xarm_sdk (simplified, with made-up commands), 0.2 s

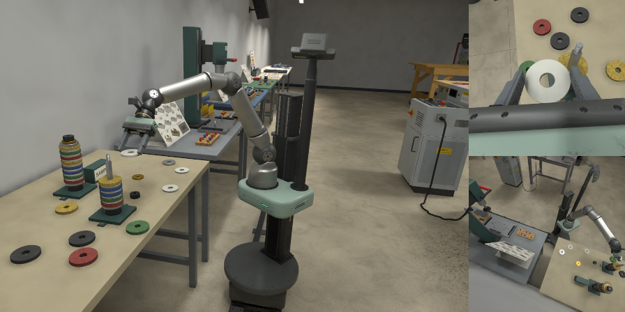R 704 -28 240, 62 38 -69, 52 -86 0, 66. Base. Camera 1170 996 601, -65 -69 -33, -74 67 3
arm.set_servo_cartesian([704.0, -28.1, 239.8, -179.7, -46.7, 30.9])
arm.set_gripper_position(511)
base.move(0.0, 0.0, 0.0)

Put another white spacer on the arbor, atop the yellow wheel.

arm.set_servo_cartesian([734.4, -46.6, 266.8, -179.7, -46.7, 31.5])
arm.set_gripper_position(434)
